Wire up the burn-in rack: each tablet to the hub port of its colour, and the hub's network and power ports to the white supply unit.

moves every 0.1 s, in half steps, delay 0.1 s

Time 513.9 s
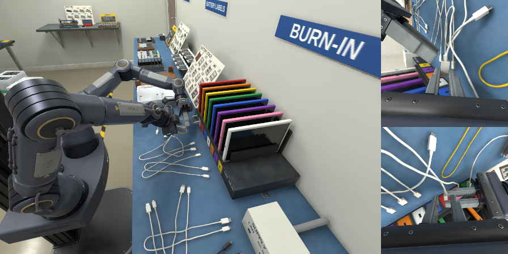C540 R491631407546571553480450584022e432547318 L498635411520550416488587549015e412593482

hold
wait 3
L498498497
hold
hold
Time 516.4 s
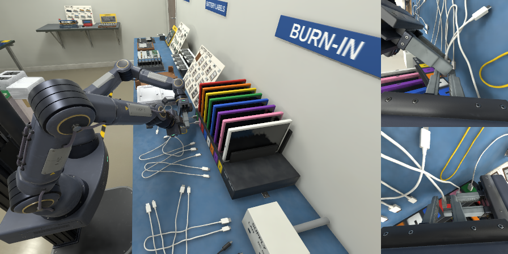C540 R494636412546571553479450584022e435550324 L498635411520550416488587549015e412593482

R499498498500500500494
hold
R497500499502500499497
hold
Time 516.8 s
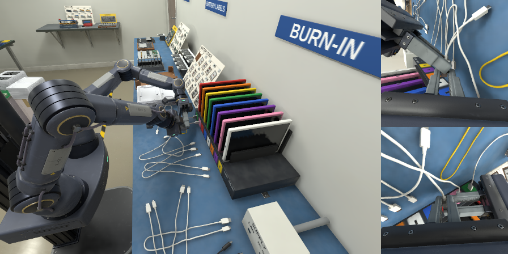C540 R494636411546571553479450584009e436550324 L498635411520550416488587549015e412593482

R497498499500500500500
hold
R499498498500500500497
hold
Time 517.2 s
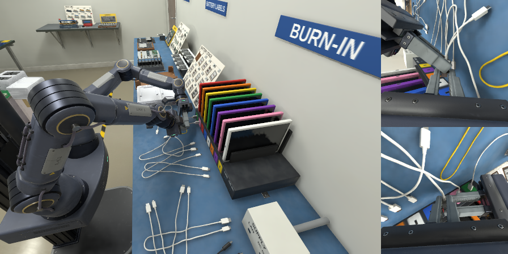C540 R494636411546571553479450584007e435550324 L498635411520550416488587549015e412593482

hold
L499500498500500500511
hold
hold
R497498499
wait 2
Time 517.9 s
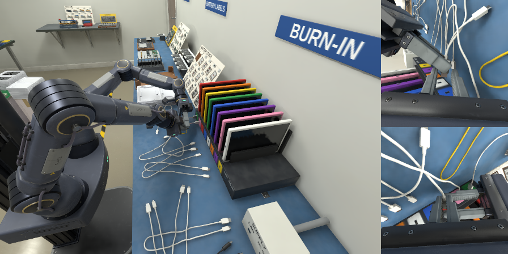C540 R494636412546571554479450584007e435550324 L498635411520550416488587549026e412593482

L498496501
L497492507
L498488516
L496484524
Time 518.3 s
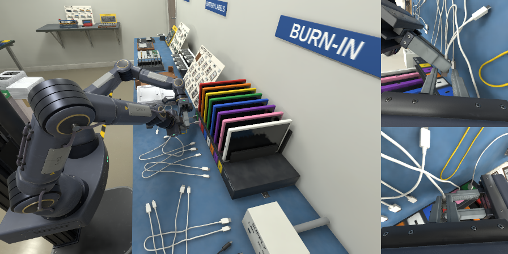C540 R494636411546571554479450584007e435550324 L498635411520550416488587549026e412593482

L495482529500498500500
L492482531
L486486537503494501500
R500500500497500499500 L479486545504486502500
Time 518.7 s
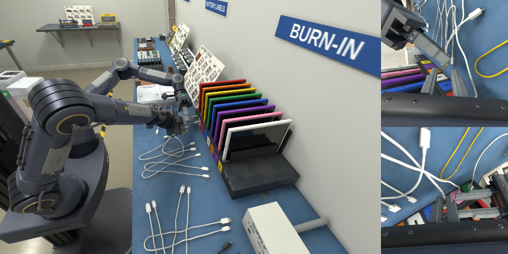C540 R494636412546571554479450584007e435550324 L497631419521550416488587549026e407590484

R505504504492500498500e513512506 L471486554507478503500
R510508505483500496500 L465484560508474502500
R516510506477500494500 L463484562508470502500
R519514511471500492500 L461484561508468505500
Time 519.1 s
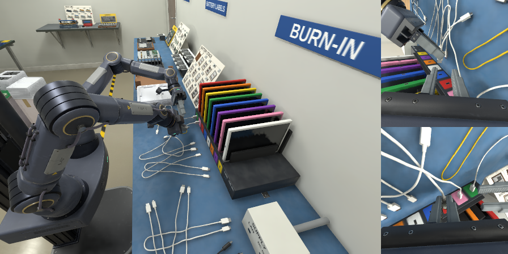C540 R496637412547574549478456587007e437551325 L492629429532554422479584550026e397584487

R523516514469502492500 L460486556509468506500
R525516513469502492500 L465488549508470505500
R526514512471500492500 L473490539505478504500
R526512512477500494500 L481492526504484502500
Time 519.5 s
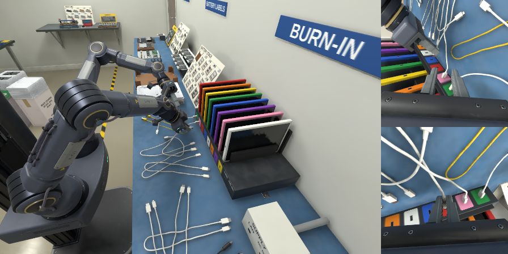C540 R501641415551580531477478595007e440555336 L484626442547559435465580548026e380572486

R526512512480500494500 L490494514504490502500
R527510509482500495500
R527508509486500497500
R523508506491502497500 L499500498
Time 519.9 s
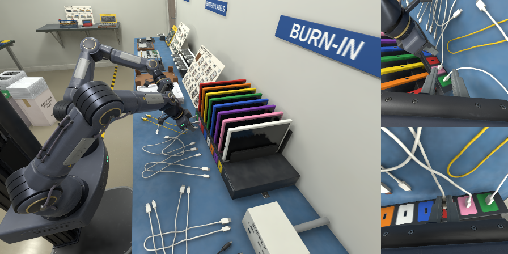C540 R507644418554582518476495597007e443561345 L482625446551562440460579547026e376568484

R515504505495500496500
hold
R500498500500500500500
R499498498
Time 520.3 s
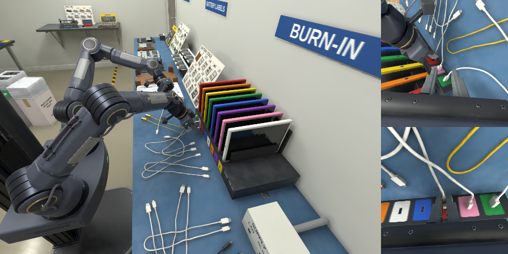C540 R511645420556582514476500597007e444564348 L482625446551562440460579547026e376568484

hold
hold
hold
R501500497
R503500498
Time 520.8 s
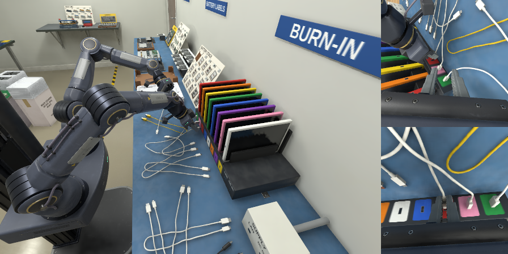C540 R511645420556582514476500597007e444564349 L482625446551562440460579547026e376568484

R504500500
R503498498
R502498499
R502498499
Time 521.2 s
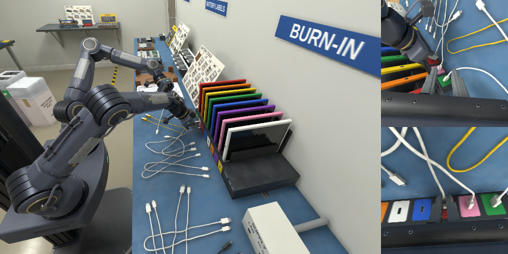C540 R512645420556582514476500597007e445565349 L482625446551562440460579547026e376568484

R502500499
R503498498
R503498498
R504498500
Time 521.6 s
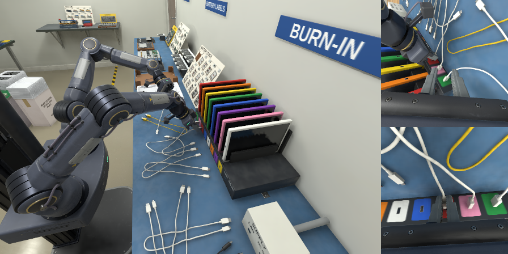C540 R512646420555582514476500597007e445565349 L482625446551562440460579547026e376568484

R507498500
R508500502
R508500502
R508500502
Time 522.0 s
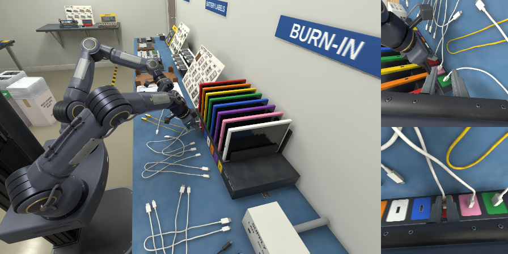C540 R513645420555582513477500597007e445566349 L482625446551562440460579547026e376568484

R511500502
R513500501
R513500501
R510500501
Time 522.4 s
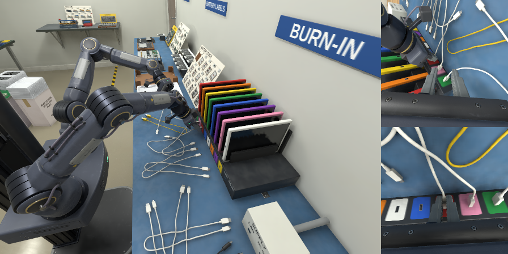C540 R514645420555582513477500597007e446566350 L482625446551562440460579547026e376568484

R509500499
R507500500
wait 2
R504500500
R502500499
R499500498
R496500498
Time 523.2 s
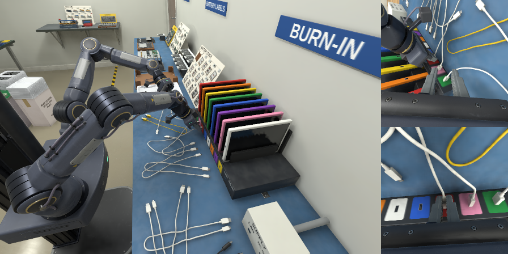C540 R514645420555582513477500597007e446566350 L482625446551562440460579547026e376568484

hold
hold
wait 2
R496498498500500500512
hold
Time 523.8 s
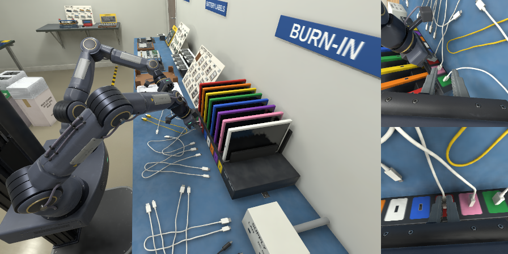C540 R514645420556582514476500597007e446566350 L482625446551562440460579547026e376568484

hold
R499498498
R499496498 L499498498
R491480497 L498492504500498500500
